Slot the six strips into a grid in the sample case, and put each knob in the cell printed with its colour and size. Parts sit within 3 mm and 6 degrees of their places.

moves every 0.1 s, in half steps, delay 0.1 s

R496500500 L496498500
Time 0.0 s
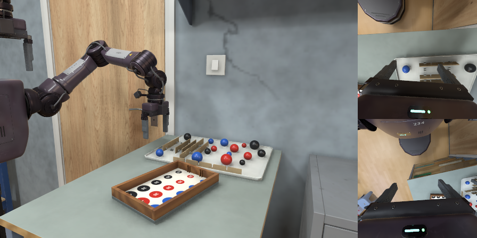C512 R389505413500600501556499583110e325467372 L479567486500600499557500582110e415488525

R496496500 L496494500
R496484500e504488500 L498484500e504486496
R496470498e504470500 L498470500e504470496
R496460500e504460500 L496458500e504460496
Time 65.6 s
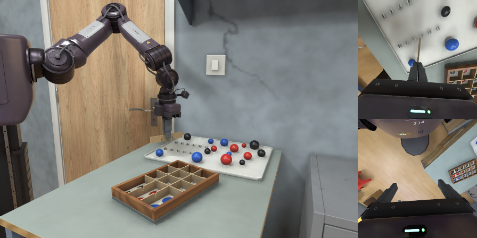C512 R378471386500600500590500544110e303433382 L490566462499600500545501411002e441455505

L489498397500550500500
L487500395500550500500
L489498395498550500500
L491496397498550500500
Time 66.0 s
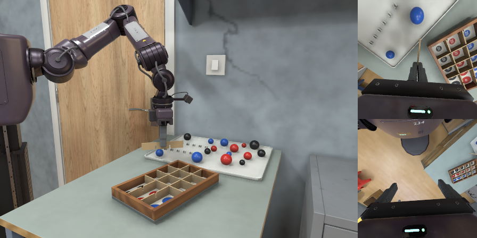C512 R378471386500600500590500544110e302433382 L488565438499600501507501400002e452459496

L489496397500550500500
L489496397500548500500e545516427
L489496395498548500500e532500414
L489496395498550500500
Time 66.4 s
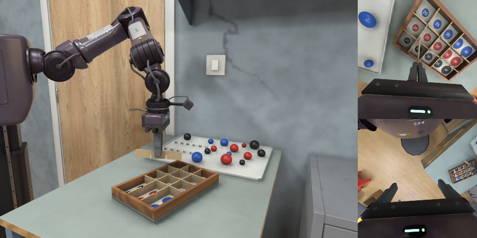C512 R378471386500600500590500544110e302433382 L486565418499600501474501404002e461462480

L487500401500548502500
L486502411500544502500
L489506429500536502500
L492510447500528504500
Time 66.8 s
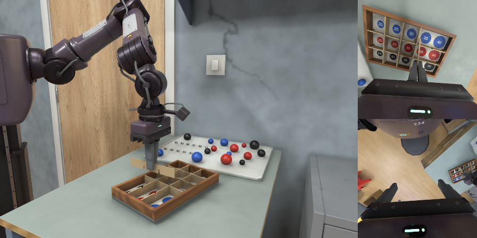C512 R378471386500600500590500544110e302433382 L483567398498600503443501418002e462460460

L492514463500520504500
L496516478500514502500e504514464
L497512490502508502500e507518478
L496508498502504502500e509516487
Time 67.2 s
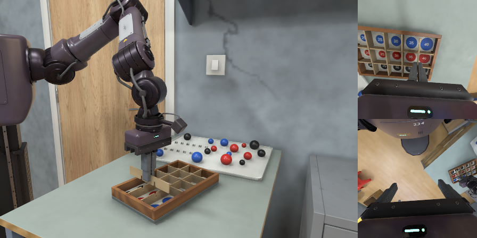C512 R378471386500600500590500544110e302433382 L483571392495600505434500425002e462462452

Le505510492
L498498502500500500500
hold
L498498502
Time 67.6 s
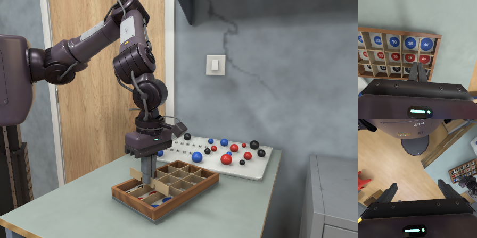C512 R378471386500600500590500544110e302433382 L483571392495600505433500425002e463463452

hold
hold
L498504502
L498508502
L498508502
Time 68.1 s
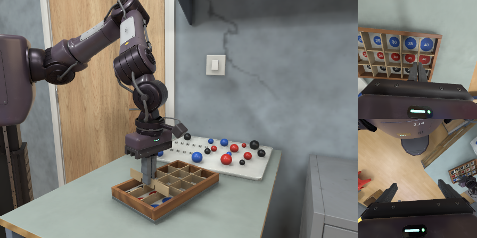C512 R378471386500600500590500544110e302433382 L483572392495600505433500425002e463463452

L498508502
L500506500
L502504498498500498500
L500504500496500496500
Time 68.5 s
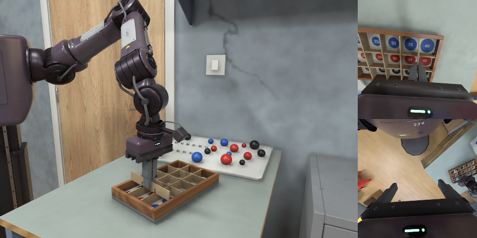C512 R378471386500600500590500544110e302433382 L483574392496600504433500425002e464464451

L498506500493500491500
L498512500
L498514502498500498500
L498516502
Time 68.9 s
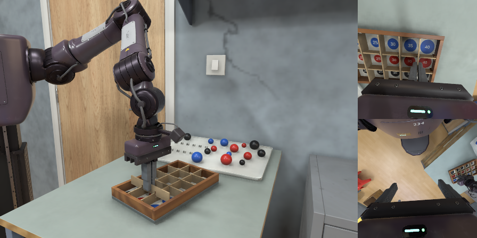C512 R378471387500600500590500544110e302433382 L483577392499600501433500425002e465465453

L496514502
L496512502
L496508502
L498502502
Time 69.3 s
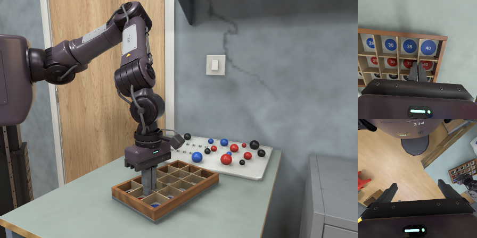C512 R378471386500600500590500544110e302433382 L483580392499600501433500425002e465467452

hold
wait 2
L498500502500500500514
L498500502500500500510
hold
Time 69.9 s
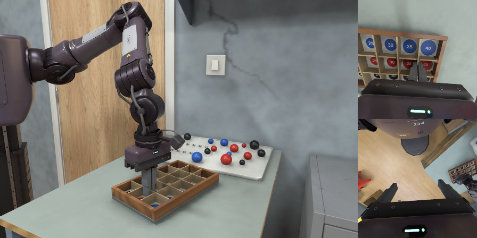C512 R378471386500600500590500544110e302433382 L483580392499600501433500425009e465467452

hold
hold
hold
hold
hold
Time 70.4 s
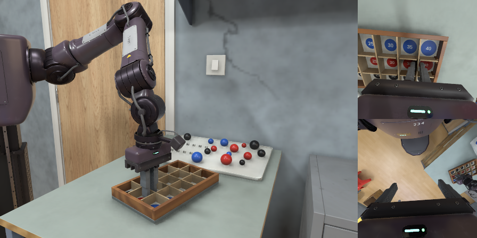C512 R378471386500600500590500544110e302433382 L483580392499600501433500425012e465467452

hold
L498484502
L498470502
L503454508
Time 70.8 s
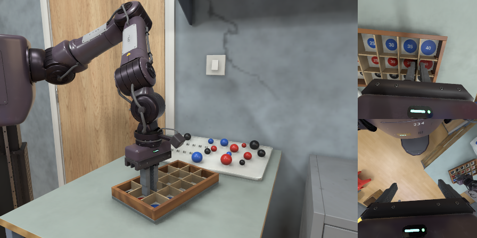C512 R378471386500600500590500544110e302433382 L483577392499600501433500425012e465465453

L511444521500500498520
L531450546
L551466568
L563484579
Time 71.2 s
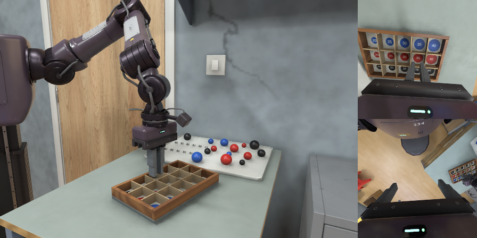C512 R378471386500600501590499544110e302433382 L491567401500600501433500425012e463462463

L565494581
L562498582
L562496582500500500500
L562496582
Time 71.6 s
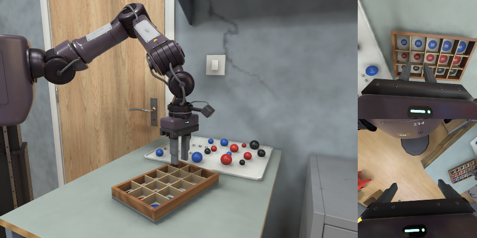C512 R378471386500600501590500544110e302433382 L506566419499600500433500425032e463463474

L564496585
L564498585
L564498583
L562498582
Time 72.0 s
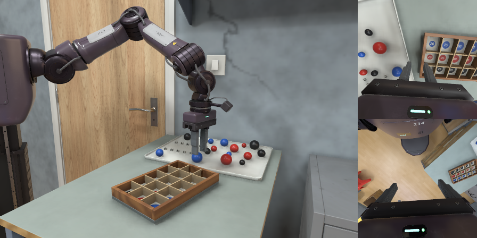C512 R378471386500600500590499544110e302433382 L521566437499600500433500425032e463465478

L562500582
L562500582
L562498582
L559500578
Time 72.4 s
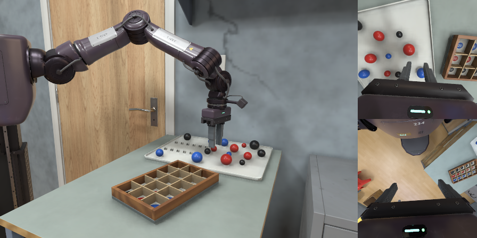C512 R378471386500600500590499544110e302433382 L538567458499600500433500425032e466469476

L551504572
L542508557
L531510544
L520514531
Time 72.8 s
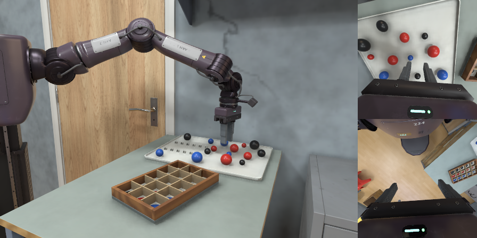C512 R378471386500600500590500544110e302433382 L547569469499600501433500425032e469476473

L511516521
L503512512
L500508504
hold
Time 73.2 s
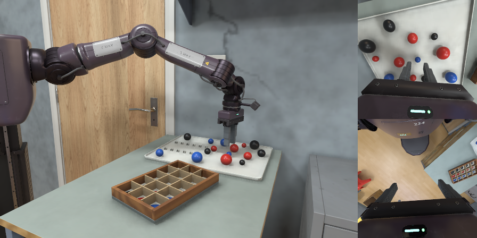C512 R378471386500600500590500544110e302433382 L550572471499600501433500425032e471480472

hold
hold
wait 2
L492496501
hold
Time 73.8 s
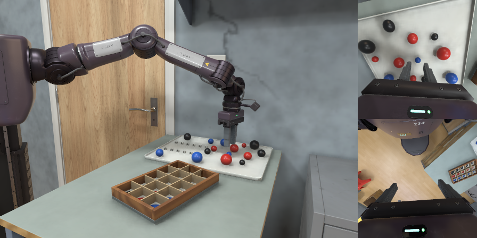C512 R378471386500600500590500544110e302433382 L549572471499600501433500425032e470480473

hold
hold
L496510500
L496522498
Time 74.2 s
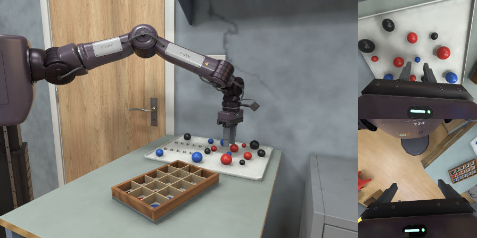C512 R378471386500600500590500544110e302433382 L549573471499600501433500425032e471480473

L496528500
L498526502
L496520502
L494516502
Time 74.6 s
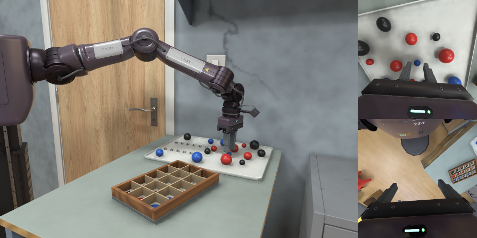C512 R378471386500600500590500544110e302433382 L549580471499600501433500425032e472484472

L494510502
L496506502
hold
hold
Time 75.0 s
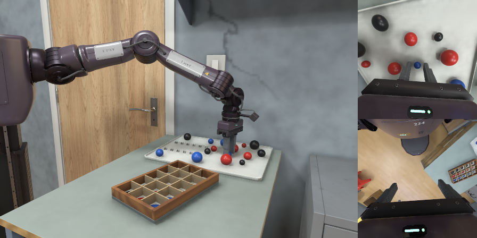C512 R378471386500600500590500544110e302433382 L549582471499600501433500425032e472485472

hold
L494496502500500500468
hold
L496496500
hold
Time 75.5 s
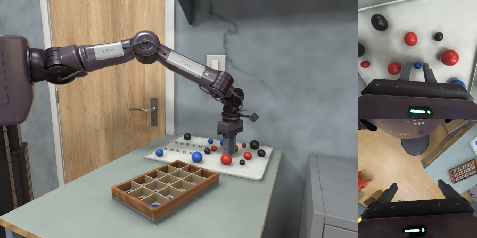C512 R378471386500600500590500544110e302433382 L549582471499600501433500425021e472485472

hold
hold
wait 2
L494484502
L494468500500498500500
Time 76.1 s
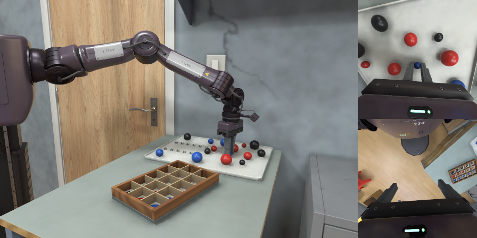C512 R378471386500600500590500544110e302433382 L549582471499600501433500425018e472484472

L492452493500492500500
L487444487500482500500
L476448466500466500500
L466460446500452500500
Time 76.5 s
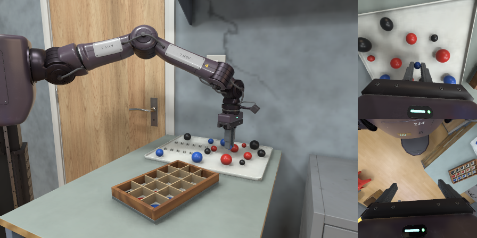C512 R378471386500600500590500544110e302433382 L548571468500600500442500419018e470477473

L461474433500446500500
L457488429500444500500
L457496427500442500500
L459498425500442502500e504510496
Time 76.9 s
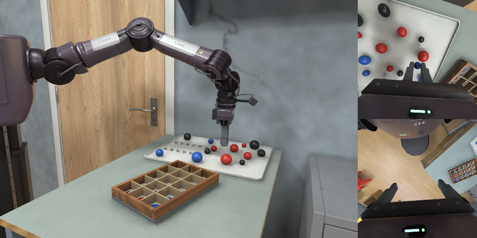C512 R378471386500600500590500544110e302433382 L540567453500600500481500402018e468474475

L459498427500442502500
L457498429500442500500
L455498427500442500500
L457498429500444500500
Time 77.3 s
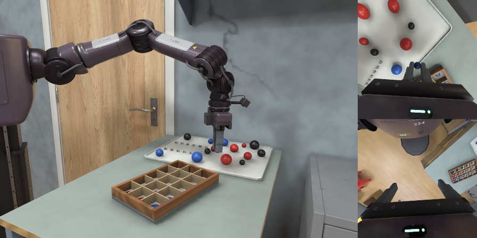C512 R378471386500600500590500544110e302433382 L531567436499600500525501403018e469475474

L461500431500446500500
L464504437498450500500
L470506448498458500500
L475508460500466500500
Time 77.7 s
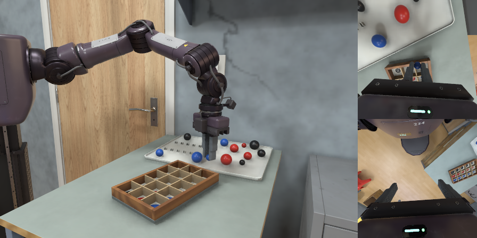C512 R378471386500600500590500544110e302433382 L523568422499600500561500421018e470476470

L482510473500476500500
L487510483498482500500
L491510491498490500500
L494508498500496500500
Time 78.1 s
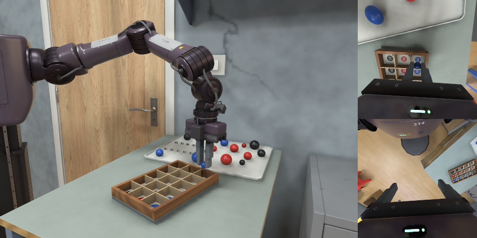C512 R378471386500600500590500544110e302433382 L519571416499600500574500433018e470477468

hold
hold
hold
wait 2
L498498504
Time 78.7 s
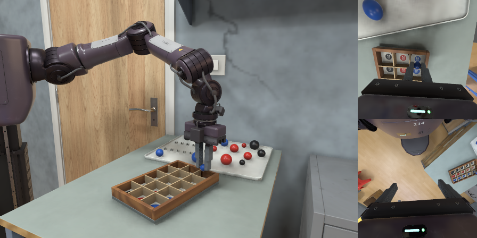C512 R378471386500600500590500544110e302433382 L519572415499600500575501433018e470477468

hold
L498498502
hold
hold
L496508502
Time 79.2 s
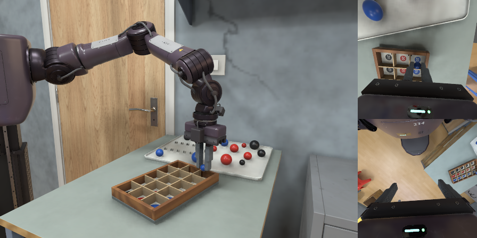C512 R378471386500600500590500544110e302433382 L520572416499600500575501433018e470478468

L496520502
L498524502
L498522500
L496520500
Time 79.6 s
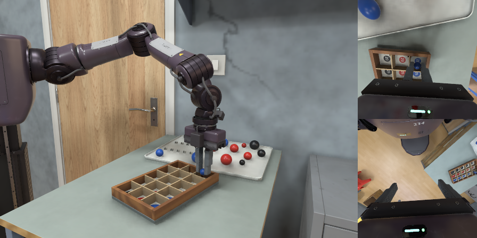C512 R378471386500600500590500544110e302433382 L520577416499600500575501433018e471479466

L496514502
L498508502
L498504502
hold
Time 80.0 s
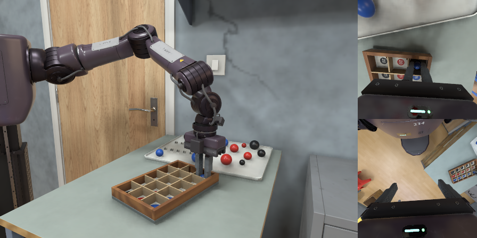C512 R378471386500600500590500544110e302433382 L520580416499600500575501433018e471480466

hold
hold
L496498502500500500515
L496498502500500500504
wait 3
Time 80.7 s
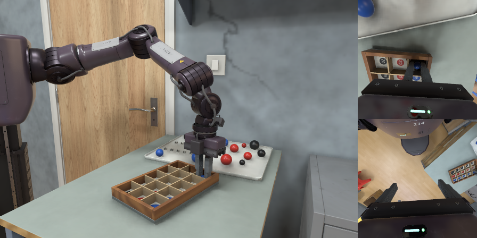C512 R378471386500600500590500544110e302433382 L520580416499600500575501433025e471481466

hold
hold
hold
L498486502
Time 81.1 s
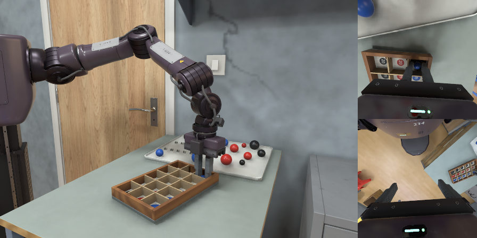C512 R378471386500600500590500544110e302433382 L520580416499600500575501433022e471481466

L498474502
L498468500
L496466502
L497462510
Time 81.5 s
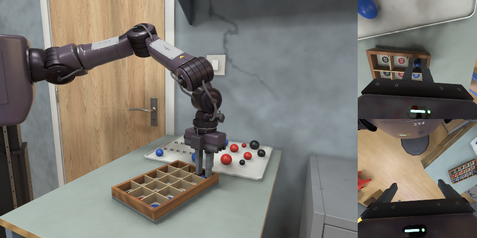C512 R378471386500600500590500544110e302433382 L520575416499600500575501433022e471478467

L498460522500498500515
L503464546
L507472571e491492543
L510484589e485486549
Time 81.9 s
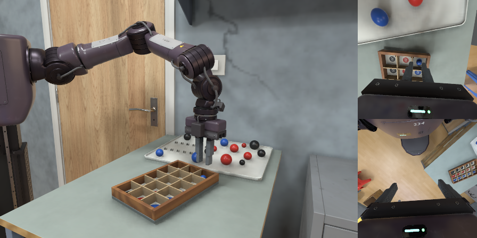C512 R378471386500600501590499544110e302433382 L521567425499600500575500434022e469477476

L509490599e480484551
L509494605e481486547
L511496605e481490543
L513498605
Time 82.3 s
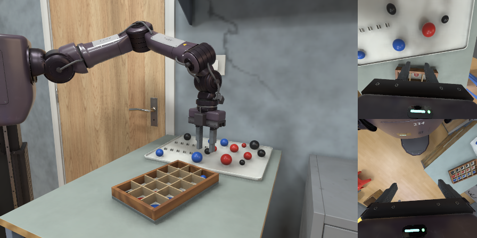C512 R378471387500600500590500544110e302433382 L524566445499600499575500434037e465474488

L513500605
L509500599
L506502587
L505508571
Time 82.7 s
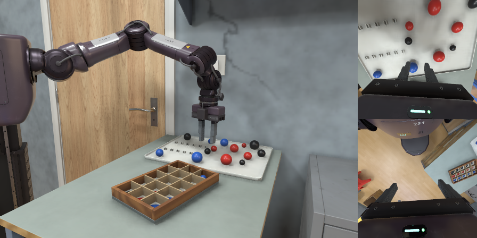C512 R378471386500600501590500544110e302433382 L528567467499600499575500434037e461472494

L504512554
L502516536
L500516522
L499514512
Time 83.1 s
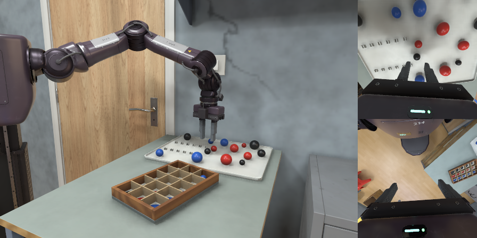C512 R378471386500600500590500544110e302433382 L529570477499600499575501434037e460473496

L498510506
hold
hold
hold
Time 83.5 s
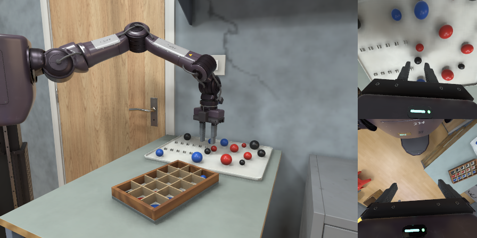C512 R378471386500600500590500544110e302433382 L530572478499600500575501434037e461474496

L496510500
L496522498500502500500
L496526498
L496526500
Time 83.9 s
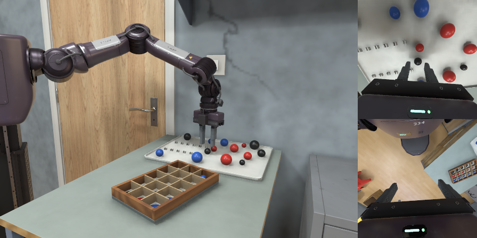C512 R378471386500600500590500544110e302433382 L530577478499600500574501433037e462476496

L496522504
L496516502
L498510500
L498506502
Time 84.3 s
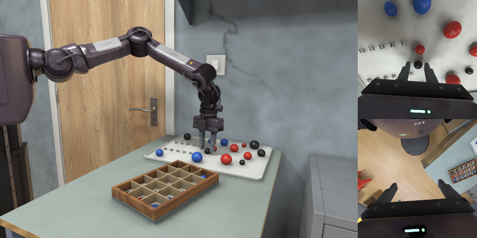C512 R378471386500600500590500544110e302433382 L530581478499600500575501433037e463478496

hold
hold
hold
L496498500500500500463
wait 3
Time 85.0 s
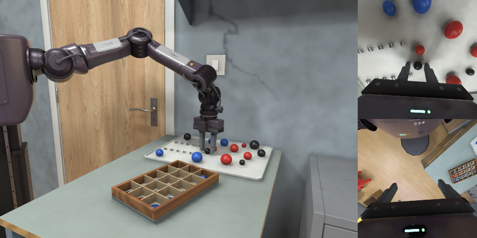C512 R378471386500600500590500544110e302433382 L530581478499600500575501433037e463479496

hold
L496496502
hold
hold
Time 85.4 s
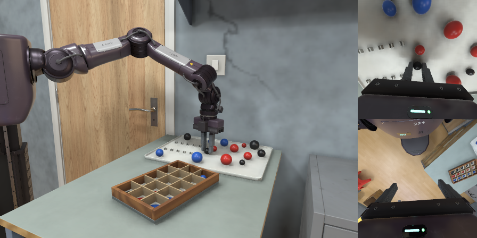C512 R378471386500600500590500544110e302433382 L530581478499600500575501433022e463479496

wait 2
L496484502
L496468500
L492452493
L485444485
